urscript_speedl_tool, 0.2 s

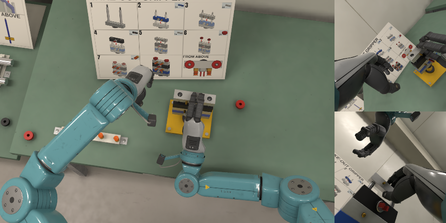R 86 942 348, 16 17 97, 2 -99 17, 17, tips 15 29 124, 21 61 125, 3 61 125. L -53 909 355, 4 100 -1, -30 1 -95, 40, tips 15 -19 124, 21 -75 126, 4 -75 125. Base. Camera 1960, 1 95 32, 100 -1 0

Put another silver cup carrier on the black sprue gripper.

speedl(in_tool([-0.001, -0.006, -0.002, 0.00, 0.00, 0.00]), a=5) # right
rq_move(249) # right
set_thumb([0.000, 0.000, 0.000]) # right
set_index([0.000, 0.000, 0.000]) # right
set_middle([0.000, 0.000, 0.000]) # right
speedl(in_tool([0.000, 0.000, 0.000, 0.00, 0.00, 0.00]), a=5) # left
rq_move(147) # left
set_thumb([0.000, 0.000, 0.000]) # left
set_index([0.000, 0.000, 0.000]) # left
set_middle([0.000, 0.000, 0.000]) # left
set_base([0.000, 0.000, 0.00])
